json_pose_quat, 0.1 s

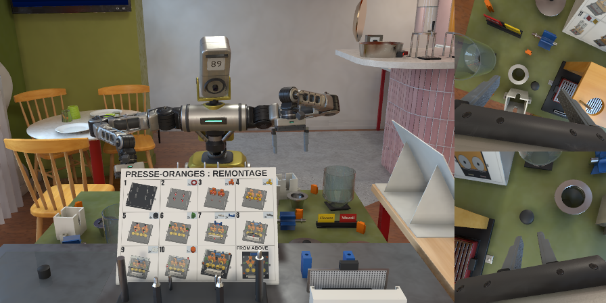R 446 -299 104, 42 15 -89, 40 -92 3, 28. L 369 312 257, 20 3 -98, 16 -99 0, 110. Base. Camera 1909 117 762, -95 -3 -31, -3 100 -2
{"right": {"position": [0.446, -0.299, 0.104], "rotation": [0.033, -0.952, -0.201, -0.227], "gripper": 0.028}, "left": {"position": [0.369, 0.312, 0.257], "rotation": [0.009, -0.992, -0.077, -0.102], "gripper": 0.110}, "base": [0.000, 0.000, 0.000]}

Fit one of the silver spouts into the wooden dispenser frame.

{"right": {"position": [0.446, -0.298, 0.104]}, "left": {"position": [0.362, 0.325, 0.197], "rotation": [0.009, -0.987, -0.147, -0.065], "gripper": 0.106}}
